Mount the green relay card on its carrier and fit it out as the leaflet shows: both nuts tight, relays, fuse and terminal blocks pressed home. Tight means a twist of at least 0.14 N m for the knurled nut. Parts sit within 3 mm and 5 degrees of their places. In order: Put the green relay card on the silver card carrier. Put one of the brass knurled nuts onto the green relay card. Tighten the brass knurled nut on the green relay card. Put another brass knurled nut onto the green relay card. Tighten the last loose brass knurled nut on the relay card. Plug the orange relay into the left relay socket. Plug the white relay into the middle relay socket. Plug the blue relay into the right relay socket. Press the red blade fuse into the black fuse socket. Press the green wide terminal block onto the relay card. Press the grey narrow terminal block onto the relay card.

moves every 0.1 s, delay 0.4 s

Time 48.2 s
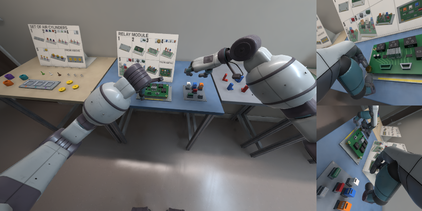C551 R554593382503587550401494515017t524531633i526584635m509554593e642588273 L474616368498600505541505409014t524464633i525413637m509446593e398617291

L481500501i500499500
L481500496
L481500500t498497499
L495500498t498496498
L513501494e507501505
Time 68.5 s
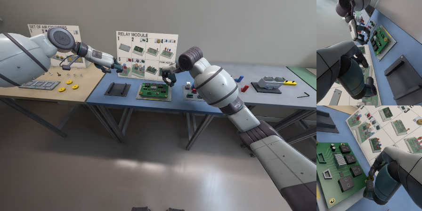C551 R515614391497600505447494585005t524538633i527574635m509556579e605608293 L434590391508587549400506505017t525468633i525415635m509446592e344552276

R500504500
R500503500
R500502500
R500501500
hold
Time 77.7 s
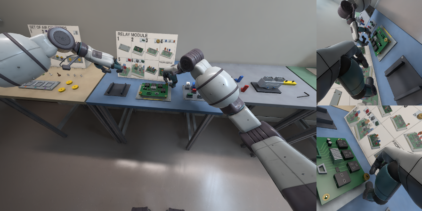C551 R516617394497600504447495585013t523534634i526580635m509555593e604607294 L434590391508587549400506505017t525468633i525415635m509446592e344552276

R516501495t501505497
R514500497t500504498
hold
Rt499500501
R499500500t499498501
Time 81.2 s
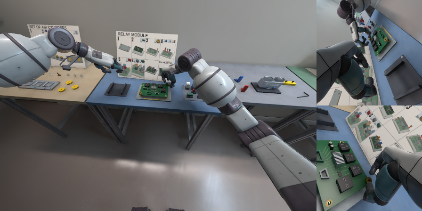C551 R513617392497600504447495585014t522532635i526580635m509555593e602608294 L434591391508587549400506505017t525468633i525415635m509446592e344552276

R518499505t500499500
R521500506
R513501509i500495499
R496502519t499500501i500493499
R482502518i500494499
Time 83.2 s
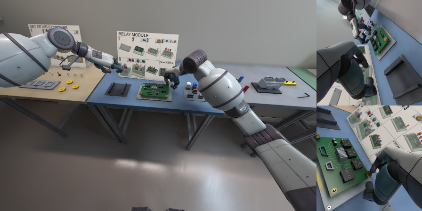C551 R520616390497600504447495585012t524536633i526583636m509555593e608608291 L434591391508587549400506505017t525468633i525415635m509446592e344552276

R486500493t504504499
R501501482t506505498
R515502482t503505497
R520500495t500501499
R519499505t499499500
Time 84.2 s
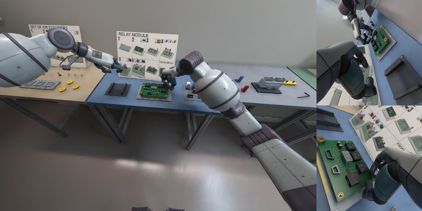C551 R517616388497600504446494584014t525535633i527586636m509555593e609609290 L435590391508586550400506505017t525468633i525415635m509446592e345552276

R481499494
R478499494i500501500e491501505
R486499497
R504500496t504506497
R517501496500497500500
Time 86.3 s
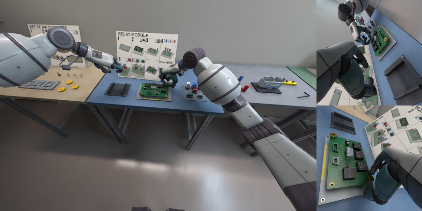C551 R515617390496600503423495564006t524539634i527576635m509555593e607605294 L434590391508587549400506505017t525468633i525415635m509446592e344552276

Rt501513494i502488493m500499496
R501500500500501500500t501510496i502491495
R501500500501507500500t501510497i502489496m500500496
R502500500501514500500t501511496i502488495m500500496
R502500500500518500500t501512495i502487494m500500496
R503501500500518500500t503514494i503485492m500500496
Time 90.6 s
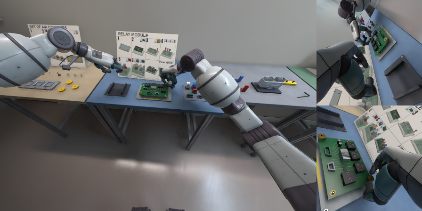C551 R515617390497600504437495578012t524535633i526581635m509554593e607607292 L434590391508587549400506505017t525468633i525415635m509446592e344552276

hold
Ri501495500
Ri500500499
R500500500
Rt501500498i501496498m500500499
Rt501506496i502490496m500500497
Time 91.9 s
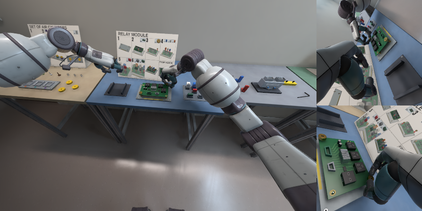C551 R515617390496600504438495578003t524541632i527575635m509553588e607607292 L434590391508587549400506505017t525468633i525415635m509446592e344552276

R504500500500521500500t504514494i503485492m500500496
R504500500500521500500
R503500499500521499500m500501498e489504502
R502501498500520499500m500501498
R502501498500513499500
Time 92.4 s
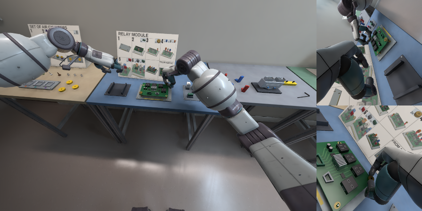C551 R516617390497600505464495593003t522541633i527575635m509554582e604610292 L434590391508587549400506505017t525468633i525415635m509446592e344552276

R501501498m500501499
hold
hold
Rt502507497i501492497
Rt500499500i500499500
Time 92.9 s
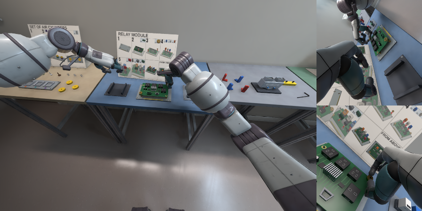C551 R516617390499600505489495599003t522541633i527575635m509555579e599612293 L434591391508587549400506505017t525468633i525415635m509446592e344552276

Ri500501500
hold
Rt500499500i500501500
R501501500t500498500
Rt500495500i499504499m500499501
Rt501496500i499505499m500499506
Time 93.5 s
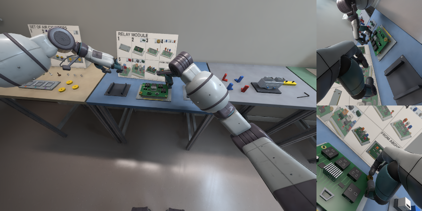C551 R516617390499600505489495599006t522540633i527577635m509555579e599612293 L434591391508587549400506505017t525468633i525415635m509446592e344552276

Rt502497501m500498509
Ri500502501m500500510
R499500500500496500500i500500501m500500508
R498500500500488500500
R498500501500482500500t501500500i500499500
R499500501500480501500m500501501
R500500501500480501500
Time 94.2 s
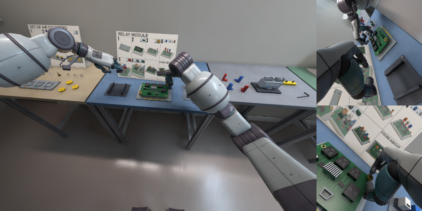C551 R516617390499600505489495599012t523536633i526582635m509554589e599612293 L434591391508587549400506505017t525468633i525415635m509446592e344552276

R500500501500480501500
R499499501500479501500
R499499501500479500500
R500499500500484500500
R500500500500492501500
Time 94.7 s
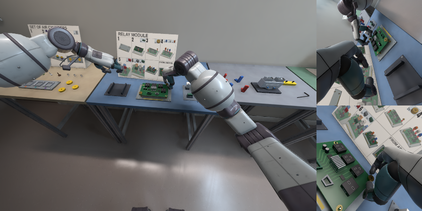C551 R515617390498600505459495591012t524535634i526581635m509555592e605609292 L434591391508587550400506505017t525468633i525415635m509446592e344552276

hold
hold
Rt500501500i500498500
Rt500504500i501495500
hold
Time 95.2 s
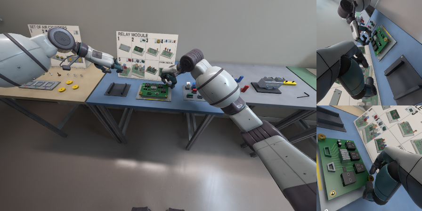C551 R515617390497600505437494578012t524535634i526581635m509555592e607607293 L434591391508587549400506505017t525468633i525415635m509446592e344552276

Ri501495500
Rt500502500i500495500
Rt500497500i500498500
Rt501503497i501495497m500500499
Rt501511494i502489493m500499496
R501500500500501500500t502516492i503484491
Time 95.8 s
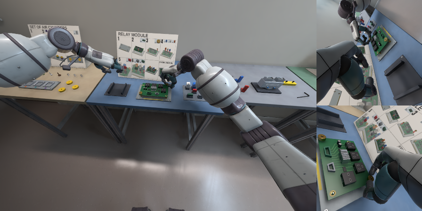C551 R515617390496600504438494578007t524538634i527575636m509555592e607607293 L434591391508587549400506505017t525468633i525415635m509446592e344552276

R501500500500507500500i503485492m500500496
R502500500499515500500t501514494m500500496
R503500499499520500500t502516493i503483491m500500496e497504499
R503500499500521500500t502514494i502485492m500500496
R504500499501521499500t504516493i503483491m500500496
R504500499500521499500m500500496
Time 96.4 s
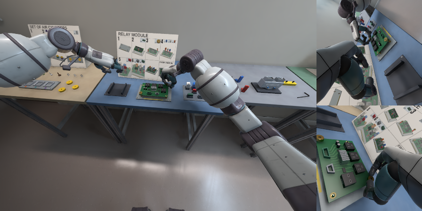C551 R515617390497600504448495586004t523540632i528574635m509554586e606608292 L434591391508587549400506505017t525468633i525415635m509446592e344552276

R504500499500521499500m500500496
R504501499500520500500m500501497
R504501499500513500500
hold
R503501499500502499500
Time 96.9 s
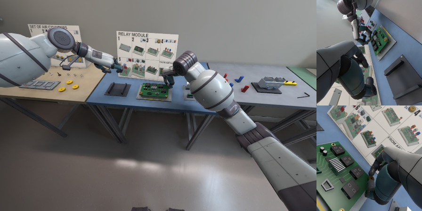C551 R515617390498600505478495597003t521541632i527575635m509554581e602611293 L434591391508587549400506505017t525468633i525415635m509446592e344552276

hold
hold
Rt502508497i501491496
R503501498t501500500i500499500
Rt500499500i500501500
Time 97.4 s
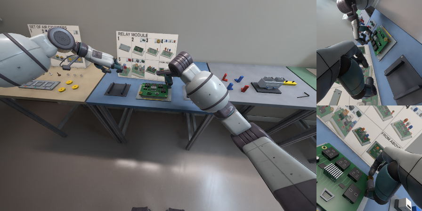C551 R516617390499600505489495599003t523541633i527574635m509555579e599612293 L434591391508587549400506505017t525468633i525415635m509446592e344552276

hold
Rt500498500i500501500
Rt500498500
Rt500495500i499504499m500500501
Rt501492500i499509499m500499506
Rt501494501i498509499m500498509
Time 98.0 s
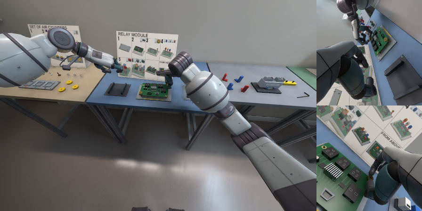C551 R516617390500600505490495599006t523539633i527577636m509555579e599612293 L434591391508587549400506505017t525468633i525415635m509446592e344552276

Ri499505500m500499509
Ri499500500m500500507
Rt501500500m500501505
Ri500499500
hold
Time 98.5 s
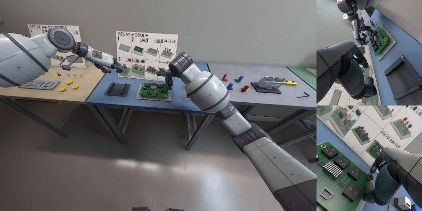C551 R516617390500600505490495599017t523532633i525586635m509553588e600612293 L434591391508587549400506505017t525468633i525415635m509446592e344552276

hold
R500493500
R500486500
R500476499
R500471498
R500467499
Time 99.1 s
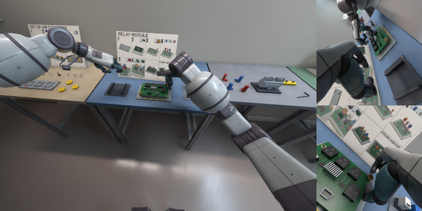C551 R516615390500600505490495599017t524532633i525585635m509554592e599612293 L434591391508587549400506505017t525468633i525415635m509446592e344552276

R500469499e499484513
R500474499
R500481499
R500491499
R500496500
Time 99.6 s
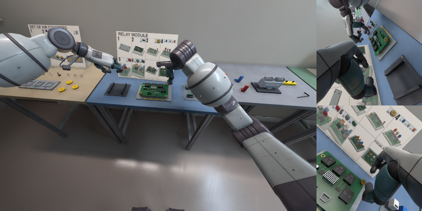C551 R516602389499600505490495599017t524532633i525585635m509554592e599606298 L434591391508587549400506505017t525468633i525415635m509446592e344552276

R500500500
hold
hold
Rt500499502i500501503
Rt501492510i498510512
Rt500477519i496527519
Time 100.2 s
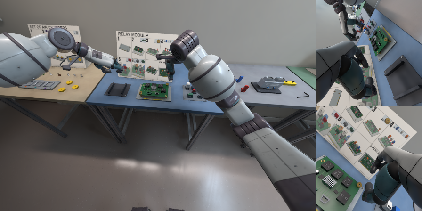C551 R516597389500600505490495599017t524532633i525585635m509554592e598603300 L434591391508587549400506505017t525468633i525415635m509446592e344552276

Rt499464518i497536515
Rt500465509i499531505
Rt497477500i500515499
Rt497489497i500507498
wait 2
Rt500499500
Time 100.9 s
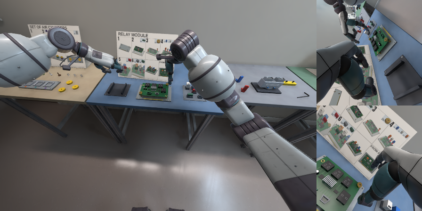C551 R516597389500600505490495599075t524494654i522625654m509554592e598603300 L434591391508587549400506505017t525468633i525415635m509446592e344552276

hold
hold
hold
hold
hold
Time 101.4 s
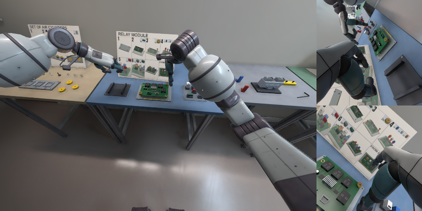C551 R516597389500600505490495599085t521486652i521629653m509554592e598603300 L434591391508587549400506505017t525468633i525415635m509446592e344552276

R508501500500501502500t500501500i500492502
R518501499499502505500t500504501i500488502
R532502498499503508500t500507501i500486501
R543502498500505511500t500510501i500488500
R553504497499506513500t500511500i500490500
R558504497499506515500t500511500i500490500e537512462
R561504497499507516500t500511500i500489500e537511459
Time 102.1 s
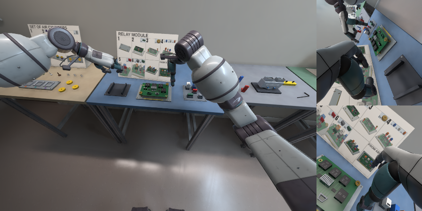C551 R523597388494600505492495600075t522490653i522617655m509554592e603605296 L434591391508587549400506505017t525468633i525415635m509446592e344552276

R562505496499507516500t500511500i500489500
R562505496499507516500t500511500i500489500
R561505496499507515500t499511500i500489500
R556505496499507514500t500511500i501490500
R550505497499506513500t500511500i500496500
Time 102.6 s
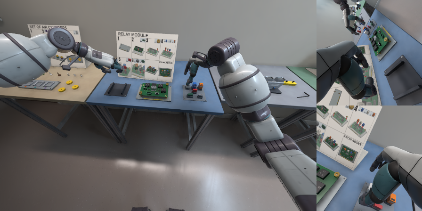C551 R553599387466594505506496600047t522509653i522599654m509554592e620611277 L434590391508587550400506506017t525468633i525415635m509446592e344552276

R538507498499505510500t500510500i500496500
R525506499499503506500t500500499i500498500
R511505499500501503500t501508499i502487498m500500498
R504501500t500501500i500499500m499500501
Rt500503501
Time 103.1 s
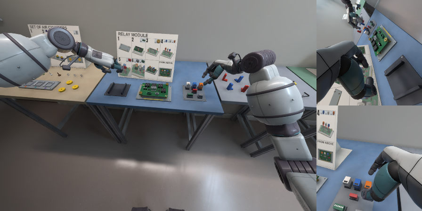C551 R577602385447584509517500599026t521525653i522589654m509554592e630615260 L434590391508587550400506506017t525468633i525415635m509446592e344552276

Rt500502500i500501500m500500501
Rt501512498i502489498m500500497
R497505500t500501500i500501500m501500500
R492512502t499499501i499505501m500500501
R488518503t499495501
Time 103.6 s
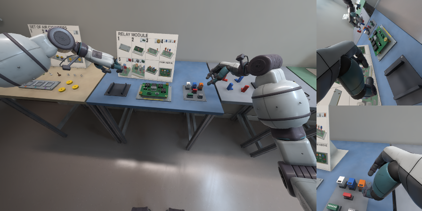C551 R579602385446584509517500599022t522527653i523585654m508554593e630616258 L434591391508587549400506505017t525468633i525415635m509446592e344552276

R487520503
R489518503500501499500
R491515502
R494509501
R496505500
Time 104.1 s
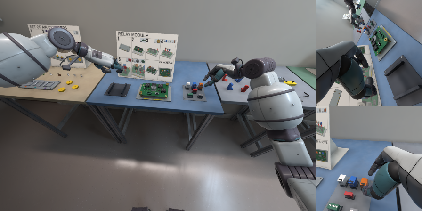C551 R575609386446584509517501599021t521529653i523587655m509554593e628618258 L434591391508587549400506505017t525468633i525415635m509446592e344552276

hold
hold
hold
Rt500504500i500497500
Rt500505500i500496500
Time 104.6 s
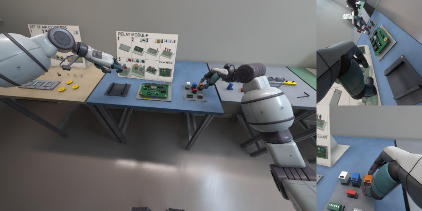C551 R572613387447584509518500598021t521529653i523587655m509554593e626620257 L434591391508587549400506505017t525468633i525415635m509446592e344552276

Rt500505500i500496500
Rt500504500i501496500
Rt500504500i501496500
Ri501496500
Rt500503500i500499500
Rt500501499i500498499
Rt500506498i500493498m500500497
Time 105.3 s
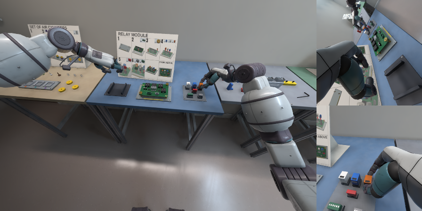C551 R572613387447584509518500598011t522535653i523581655m509554593e626620257 L434591391508587549400506505017t525468633i525415635m509446592e344552276

Rt500510497i501489497m500499496
R500497500t501511498
R500491500t501510498m500500496
R500481500m500500496
R499473500m500500496
